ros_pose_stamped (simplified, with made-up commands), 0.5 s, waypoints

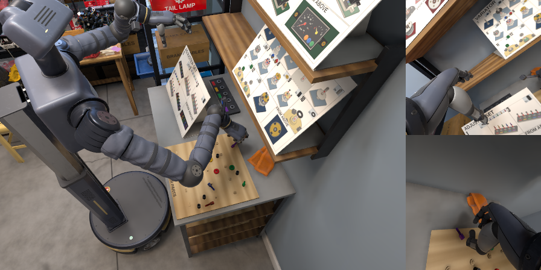R 603 -289 88, 7 6 -100, 64 -77 0, 7, tips 17 31 107, 18 63 108, 6 43 74, -10 40 65, -21 40 57. L 511 45 491, 38 -15 -91, -85 34 -41, 96, tips 15 12 123, 21 -106 124, 4 -106 125, -13 -107 122, -28 -104 102. Base. Camera 74 -769 1082, 33 48 -81, 82 -57 -1
right_pose: {position: {x: 0.6028, y: -0.2888, z: 0.0875}, orientation: {x: -0.939, y: -0.341, z: -0.043, w: 0.017}}
right_gripper: {position: 0.0075}
right_thumb: {thumb_x: 0.0173, thumb_y: 0.0306, thumb_z: 0.1067}
right_index: {index_x: 0.0176, index_y: 0.0633, index_z: 0.1082}
right_middle: {middle_x: 0.0063, middle_y: 0.0430, middle_z: 0.0735}
right_ring: {ring_x: -0.0096, ring_y: 0.0401, ring_z: 0.0648}
right_little: {little_x: -0.0214, little_y: 0.0399, little_z: 0.0571}
left_pose: {position: {x: 0.5106, y: 0.0453, z: 0.4914}, orientation: {x: -0.548, y: 0.810, z: -0.173, w: 0.115}}
left_gripper: {position: 0.0960}
left_thumb: {thumb_x: 0.0150, thumb_y: 0.0120, thumb_z: 0.1231}
left_index: {index_x: 0.0211, index_y: -0.1057, index_z: 0.1242}
left_middle: {middle_x: 0.0040, middle_y: -0.1062, middle_z: 0.1253}
left_ring: {ring_x: -0.0125, ring_y: -0.1069, ring_z: 0.1215}
left_little: {little_x: -0.0281, little_y: -0.1044, little_z: 0.1022}
base: {forward: 0.0000, left: 0.0000, turn_left: 0.000}

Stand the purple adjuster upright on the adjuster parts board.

right_pose: {position: {x: 0.6118, y: -0.2822, z: 0.0424}, orientation: {x: -0.986, y: -0.111, z: -0.123, w: 0.013}}
right_gripper: {position: 0.0076}
right_thumb: {thumb_x: 0.0174, thumb_y: 0.0303, thumb_z: 0.1068}
right_index: {index_x: 0.0172, index_y: 0.0633, index_z: 0.1081}
right_middle: {middle_x: 0.0066, middle_y: 0.0432, middle_z: 0.0742}
right_ring: {ring_x: -0.0096, ring_y: 0.0399, ring_z: 0.0659}
right_little: {little_x: -0.0216, little_y: 0.0389, little_z: 0.0594}
left_pose: {position: {x: 0.5107, y: 0.0453, z: 0.4915}, orientation: {x: -0.548, y: 0.810, z: -0.173, w: 0.115}}
